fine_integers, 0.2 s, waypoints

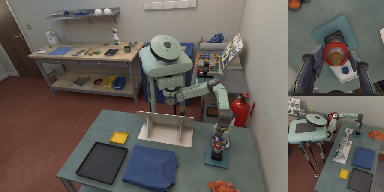R 729 169 996, 0 0 -100, -82 -58 0, 54. Base. Camera 1417 -319 1977, -80 6 -59, 15 98 -11
72942,16911,99562,27899,-14424,46,5416,0,0,0

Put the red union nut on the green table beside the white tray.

72879,17088,102434,27901,-14427,28,4141,2,2,0
